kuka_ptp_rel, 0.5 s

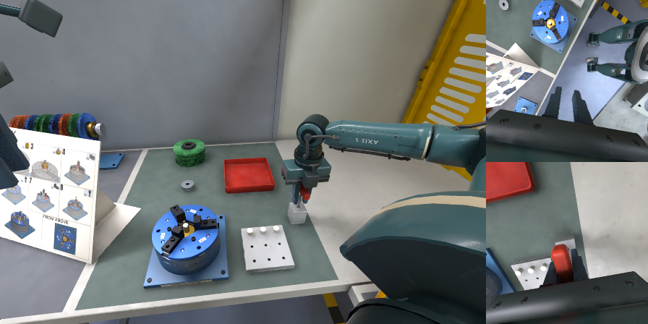R joints 66 88 -75 108 -93 82 51, 363 -452 83, 0 0 -100, -50 -86 0, 17. L joints 132 17 -99 88 -51 96 -36, 398 31 380, 0 0 -100, -96 27 0, 22. Torso joints 420. Base. Head -37 34. Camera 100 -53 516, 66 -50 -57, -60 -80 0

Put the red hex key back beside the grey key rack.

R: PTP_REL {A1 -0.89, A2 -0.35, A3 -0.59, A4 -0.48, A5 -0.54, A6 -1.36, A7 -0.06}
R: GRIP(0.0)
L: PTP_REL {A1 -0.03, A2 -0.09, A3 -0.02, A4 -0.13, A5 -0.01, A6 0.02, A7 -0.04}
